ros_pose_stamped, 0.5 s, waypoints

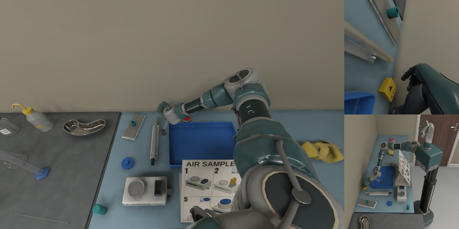R 617 -329 880, 29 -57 -77, 89 45 0, 45, tips 15 6 124, 15 87 126, 6 44 74, -10 41 66, -21 39 59. Base. Camera 120 -46 1534, 55 -35 -76, -53 -85 0
pose: {position: {x: 0.6166, y: -0.3289, z: 0.8802}, orientation: {x: 0.493, y: 0.801, z: -0.178, w: 0.291}}
gripper: {position: 0.0445}
thumb: {thumb_x: 0.0150, thumb_y: 0.0058, thumb_z: 0.1245}
index: {index_x: 0.0151, index_y: 0.0873, index_z: 0.1257}
middle: {middle_x: 0.0064, middle_y: 0.0435, middle_z: 0.0745}
ring: {ring_x: -0.0098, ring_y: 0.0405, ring_z: 0.0661}
little: {little_x: -0.0214, little_y: 0.0387, little_z: 0.0591}
base: {forward: 0.0000, left: 0.0000, turn_left: 0.000}

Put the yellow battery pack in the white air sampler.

pose: {position: {x: 0.6351, y: -0.3466, z: 0.8524}, orientation: {x: 0.499, y: 0.802, z: -0.171, w: 0.281}}
gripper: {position: 0.0371}
thumb: {thumb_x: 0.0150, thumb_y: 0.0104, thumb_z: 0.1245}
index: {index_x: 0.0151, index_y: 0.0835, index_z: 0.1257}
middle: {middle_x: 0.0065, middle_y: 0.0435, middle_z: 0.0746}
ring: {ring_x: -0.0098, ring_y: 0.0406, ring_z: 0.0662}
little: {little_x: -0.0212, little_y: 0.0387, little_z: 0.0591}
